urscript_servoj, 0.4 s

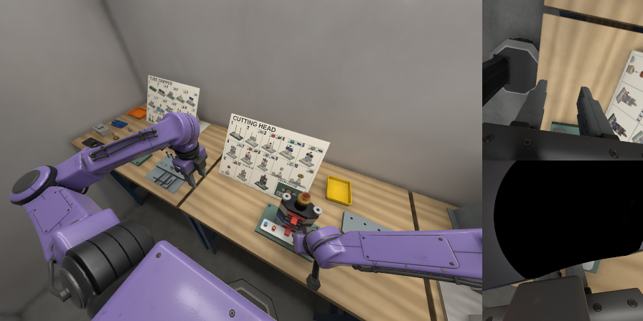R joints 124 19 43 134 -100 -50 107, 366 -57 55, 29 13 -95, 42 -91 0, 12. L joints 151 98 43 137 -37 -131 1, 335 334 200, 0 0 -100, 100 0 0, 42. Torso joints 786. Base. Camera 119 39 652, 59 33 -73, 49 -87 0
servoj([2.1643, 0.3314, 0.7484, 2.3346, -1.7507, -0.8659, 1.8701]) # right
rq_move(223) # right
servoj([2.6372, 1.7039, 0.7445, 2.3969, -0.6423, -2.2886, 0.0237]) # left
rq_move(141) # left
set_torso([0.786])
set_base([0.000, 0.000, 0.0000])

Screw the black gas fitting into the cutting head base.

servoj([2.1367, 0.3223, 0.7394, 2.3182, -1.7793, -0.8620, 1.8826]) # right
rq_move(254) # right
servoj([2.6382, 1.6976, 0.7400, 2.3907, -0.6462, -2.2806, 0.0164]) # left
set_base([0.000, 0.000, 0.0001])
